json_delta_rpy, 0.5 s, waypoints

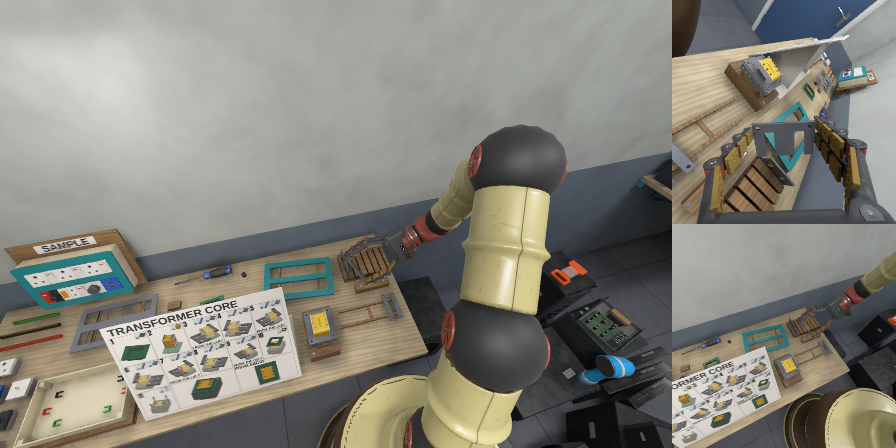R 492 -3 928, -2 83 -56, 53 49 70, 96. Base. Camera 54 171 1669, 64 -15 -75, -22 -97 0

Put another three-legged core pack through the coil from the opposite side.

{"arm": {"position": {"x": -46.6, "y": 10.7, "z": 9.3}, "rotation": {"roll": -18.0, "pitch": -21.5, "yaw": 25.4}, "grip": 0.69}, "base": {"forward": 0.1, "left": -0.2, "turn_left": 0.0}}
